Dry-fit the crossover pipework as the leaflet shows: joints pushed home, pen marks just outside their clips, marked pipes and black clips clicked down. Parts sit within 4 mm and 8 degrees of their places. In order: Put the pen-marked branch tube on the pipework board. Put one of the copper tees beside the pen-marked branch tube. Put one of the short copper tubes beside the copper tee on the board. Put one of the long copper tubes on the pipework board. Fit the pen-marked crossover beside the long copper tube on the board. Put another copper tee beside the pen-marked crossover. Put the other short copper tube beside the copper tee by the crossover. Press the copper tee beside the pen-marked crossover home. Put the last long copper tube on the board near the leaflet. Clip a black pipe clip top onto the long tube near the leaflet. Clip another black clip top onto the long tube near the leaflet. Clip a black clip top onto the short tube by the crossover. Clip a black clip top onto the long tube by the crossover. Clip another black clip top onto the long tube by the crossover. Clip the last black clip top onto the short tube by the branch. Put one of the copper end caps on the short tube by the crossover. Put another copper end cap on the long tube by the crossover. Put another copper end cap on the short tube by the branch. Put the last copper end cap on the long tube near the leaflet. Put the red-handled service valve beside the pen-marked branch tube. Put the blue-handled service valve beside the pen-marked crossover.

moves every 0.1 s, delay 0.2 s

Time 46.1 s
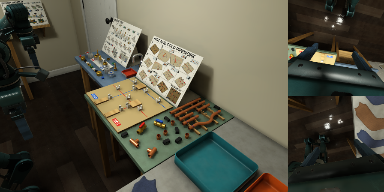C535 R417595352500600500556500417110e369573304 L376598455500600500444500583110e320577493

hold
R500499500 L500499500
R500495500e500495500 L500495500e500495500
R500489500e500489500 L500489500e500489500
R500484500e500484500 L500484500e500483500
R500480500e500480500 L500480500e500480500
R500476500e500477501 L500476500e500478499
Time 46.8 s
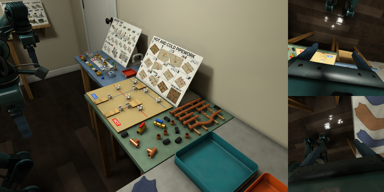C535 R417593352500600500556500417110e369571304 L376596455500600500444500583110e320575493

R500474500e499476502 L500474500e500477498
R500476500e499478501 L500476500e500478498
R500479500e500479500 L500479500e500479500
R500480500e500480500 L500480500e500479501
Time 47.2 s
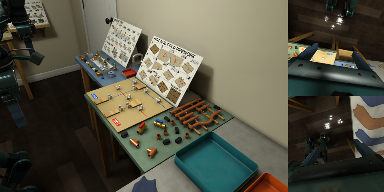C535 R417583352500600500556500417110e369561305 L376586455500600500444500583110e320565492

R500480500e500479500 L500480500e500479500
R500480500e500480500 L500481500e500480500
R500480500e500480500 L500480500e500480500
R500481500e500480500 L500480500e500480500
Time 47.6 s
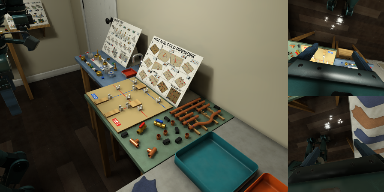C535 R417573352500600500556500417110e369552305 L376576455500600500444500583110e320556492

R500481500e500481499 L500481500e500481501
R500480500e500480500 L500481500e500480500
R500479500e500480500 L500479500e500480500
R500479500e500480500 L500479500e500480500
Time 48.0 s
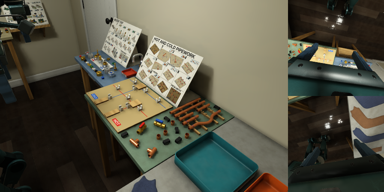C535 R417565352500600500556500417110e369543305 L376568455500600500444500583110e320548492

R500480500e500480500 L500480500e500480500
R500481500e500481500 L500481500e500480500
R500481500e500481500 L500481500e500481500
R500481500e500481500 L500481500e500481500
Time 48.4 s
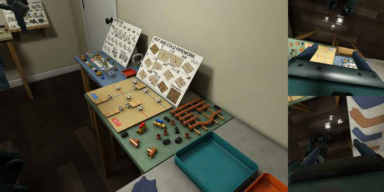C535 R417556352500600500556500417110e369534305 L376559455500600500444500583110e320539492

R500481500e500481500 L500481500e500481500
R500482500e500481499 L500482500e500481501
R500484500e500482498 L500484500e500482502
R500487500e501484497 L500487500e500484503
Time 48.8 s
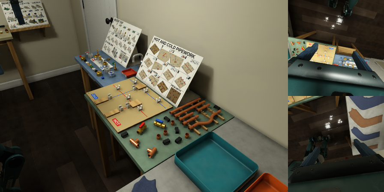C535 R417547352500600500556500417110e369526305 L376550455500600500444500583110e320530492

R500492500e501490498 L500492500e500490502
hold
hold
hold
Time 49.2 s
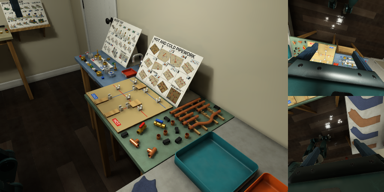C535 R417542352500600500556500417110e369520304 L376545455500600500444500583110e320524493

hold
L500499500
hold
B503497502
B507493505
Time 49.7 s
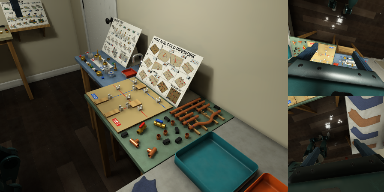C535 R417542352500600500556500417110e369520304 L376545455500600500444500583110e320524493

B511489509
B515486512
B520482515
B523478517
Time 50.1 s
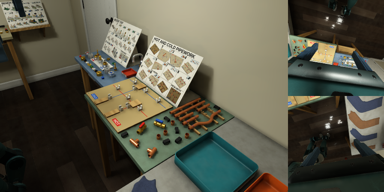C535 R422542353500600500557500418110e374520304 L380545455500600500442500582110e323524493

B526475520
B530473522
B533470524
B535468526
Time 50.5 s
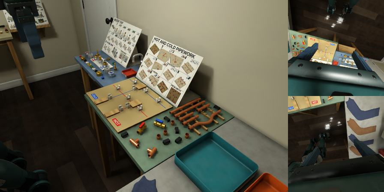C535 R439542359500600500562500421110e392520307 L390545458500600500438500578110e331524492

B537466528
B538465529
B539464530
B540463530
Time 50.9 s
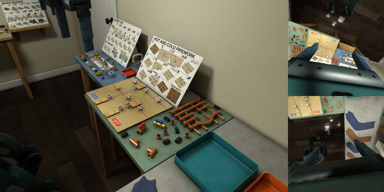C535 R462542368500600500568500427110e419520313 L406545463500600500431500573110e343524492

B541463530
B541464530
B540464530
B538465529
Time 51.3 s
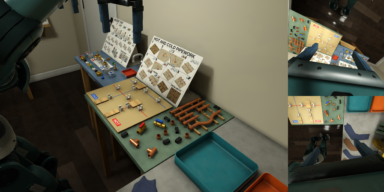C535 R488542381500600500574500433110e450520322 L423545471500600500425500566110e358524494

B536467527
B534469525
B531471524
B528473522
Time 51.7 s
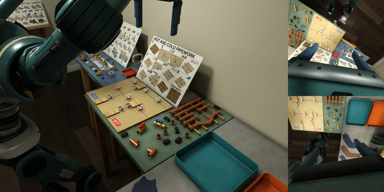C535 R511542395500600500580500440110e478520333 L439545479500600500420500560110e372524497

B525476519
B522480516
B518484514
B514487511
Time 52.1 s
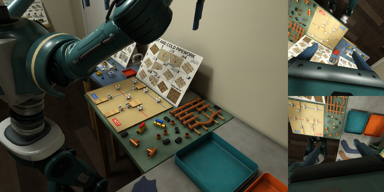C535 R527542407500600500584500445110e499520343 L450545486500600500416500554110e382524499

B510490508
B506494504
hold
hold
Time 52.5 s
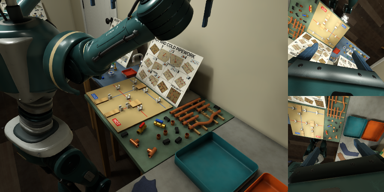C535 R534542413500600500585500448110e510520349 L454545490500600500414500552110e387524501

hold
hold
hold
hold
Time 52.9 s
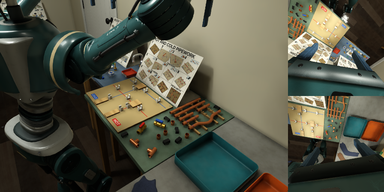C535 R534542413500600500585500448110e511520350 L454545490500600500414500552110e388524501

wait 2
R502501499500501500500
R507505497501503500500
R515511493502505500500
R523519488503508501500
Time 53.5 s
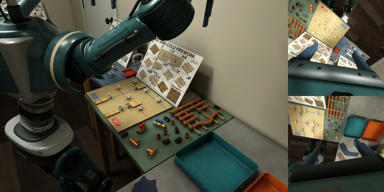C535 R534542413500600500585500447110e511520350 L454545490500600500414500552110e388524501

R529528485503512501500
R533537484503514502500
R535546485503514502500e512536489
R535555488502514502500
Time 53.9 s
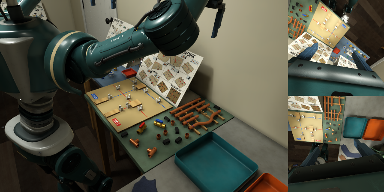C535 R543550408499600504578503437110e514528346 L454545490500600500414500552110e388524501

R532563492500514502500
R528570499499513503500
R522574507499510503500e513553508
R515575516498507502500e512555515 Le501502499
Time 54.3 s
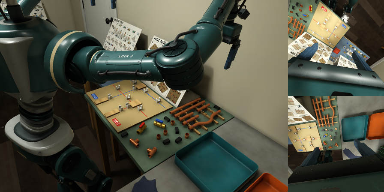C535 R558573403497600507562508422110e520546342 L454545490500600500414500552110e388524501

R508572524497505500500e510551520
R502566533497502499500e509545526
R495561536497500499500e506540528
R493548538497498497500e504533528
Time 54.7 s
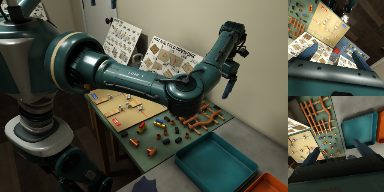C535 R565605410494600506552508415110e525569348 L454544490500600500414500552110e388524501

R490540536498497497500e503526527
R490531533499497497500e501521524
R492522527499497497500e500515520
R494514519499498497500e500510514
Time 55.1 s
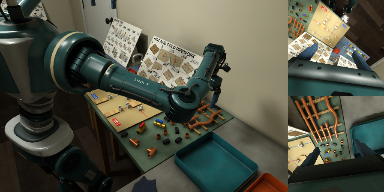C535 R562627425497600501554503416110e527584361 L454545490500600500414500552110e388524501

R496507511500499498500
hold
R500501500
hold
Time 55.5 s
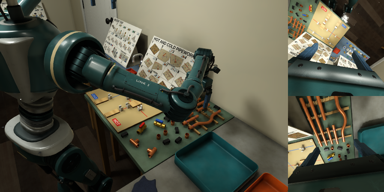C535 R559634434500600499557499418110e527589367 L454545490500600500414500552110e388524501

hold
R500502500500500500491
R499506500500500500468
R499511500
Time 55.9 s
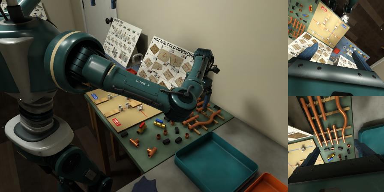C535 R559634434500600500557500418110e527589367 L454545490500600500414500552110e388524501

R500516500500500500460
R500520500500500500463
R500522500500500500460
R500521500500500500465
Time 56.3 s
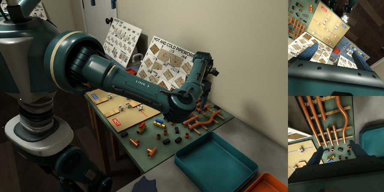C535 R559639434501600500557500418080e526590367 L454545490500600500414500552110e388524501

R500519500500500500469
R500516500
R500514500500500500482
R500514500
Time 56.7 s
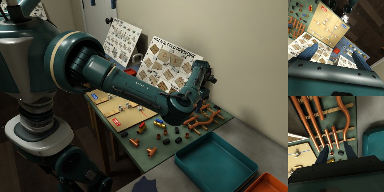C535 R559648434500600499557499418044e525593368 L454545490500600500414500552110e388524501

R500514500500500500497
R500512500
R500509500
R500506500
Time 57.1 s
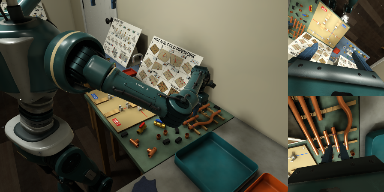C535 R559654434500600499557499418023e524595368 L454545490500600500414500552110e388524501

R500504500
hold
R500500500500500500503
R500500500
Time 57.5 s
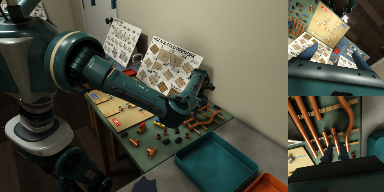C535 R559657434500600499557500418023e524597369 L454545490500600500414500552110e388524501

R500500500500500500496
hold
hold
hold
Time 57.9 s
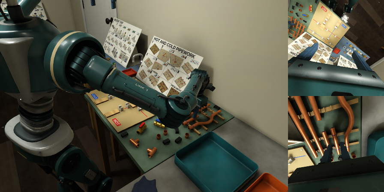C535 R559657434500600499557499418025e524597369 L454545490500600500414500552110e388524501

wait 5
R500501500
R500503500
R500507500
R500510500
R500511500
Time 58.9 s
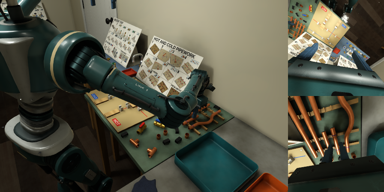C535 R559658434500600499557499418022e524597369 L454545490500600500414500552110e388524501

R500511499
R500511499
R500510500
R500507500
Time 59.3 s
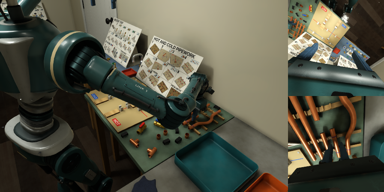C535 R559663434500600499557499418022e523599369 L454545490500600500414500552110e388524501

R499505500
hold
hold
R500500500500500500478
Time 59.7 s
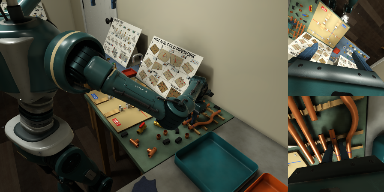C535 R559666434500600499557499418022e523600370 L454545490500600500414500552110e388524501

hold
hold
hold
hold
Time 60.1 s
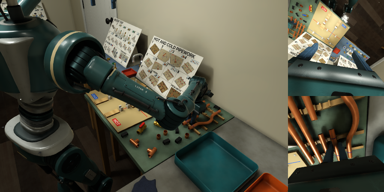C535 R559666434500600499557499418015e522600370 L454545490500600500414500552110e388524501

hold
R500498500
R500496500
R501493500
R500491500
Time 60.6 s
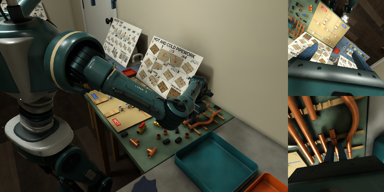C535 R559666434500600499557499418014e523600370 L454545490500600500414500552110e388524501

R499486500
R498481499
R496478498
R492477497
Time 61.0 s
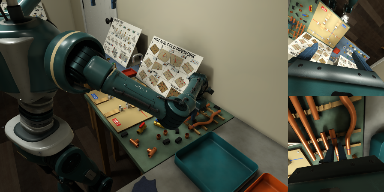C535 R559661434500600500557500418014e523598369 L454545490500600500414500552110e388524501

R486478499
R479480503
R470485506
R463491510
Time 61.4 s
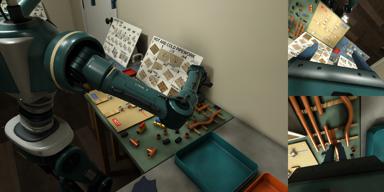C535 R554651434500600500557499418014e524594365 L454545490500600500414500552110e388524501

R457496513e499502501
R452499516
R450500517
R450501517
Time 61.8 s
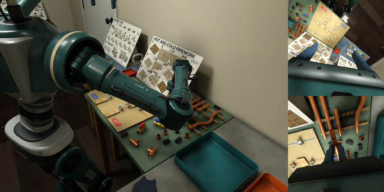C535 R537647438501600499557499418014e524594364 L454545490500600500414500552110e388524501

R450500517
R449499517
R449498517
R449499518e494515528
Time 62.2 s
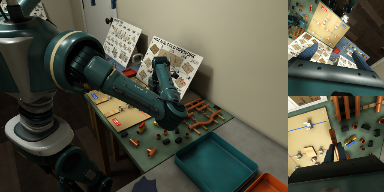C535 R515647445500600499557499418014e522601370 L454545490500600500414500552110e388524501

R450499518e496509530
R453500516e497504531
R458503514e496503528
R465506512e497502524
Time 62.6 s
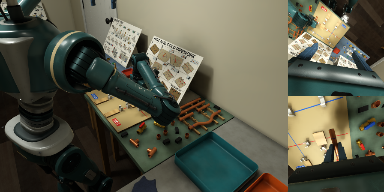C535 R493647453501600499557499418014e519607382 L454545490500600500414500552110e388524501

R473510509e495504517
R480513506e493507511
R486515503
R491516502
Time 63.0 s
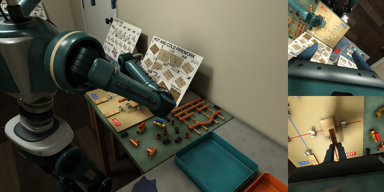C535 R479650457500600499557499418014e517608393 L454545490500600500414500552110e388524501

R494515501
R495512501
R496508501
R498505500
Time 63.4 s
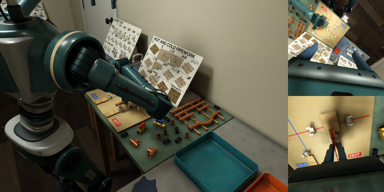C535 R475657458500600499557499418014e514612395 L454545490500600500414500552110e388524501

hold
hold
R500500500
hold
hold
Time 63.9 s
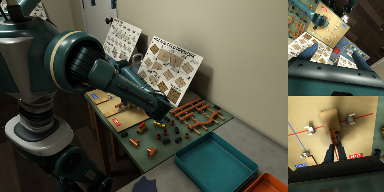C535 R474659458500600499557499418014e513613395 L454545490500600500414500552110e388524501

R500501500
R500502500
R500504500
R500505500
R500505500
R500504500
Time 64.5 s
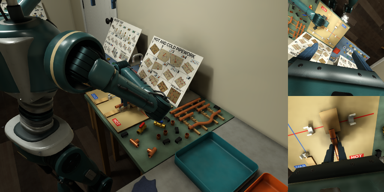C535 R474660458500600499557499418014e513613395 L454545490500600500414500552110e388524501

R500503500
R500503500
R500503500
R500503500
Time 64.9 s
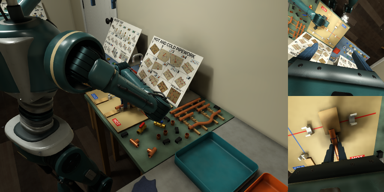C535 R474662458500600499557499418014e513613394 L454545490500600500414500552110e388524501

R500503500
R500503500
R500503500
R500504500
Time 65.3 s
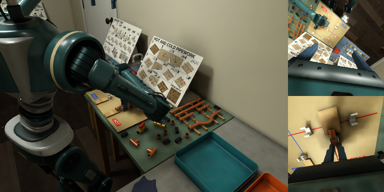C535 R474663458500600499557499418014e513614394 L454545490500600500414500552110e388524501

R500505500
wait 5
R500504500
R500503500
R500502500
R500501500
R500499500
hold
R500498500
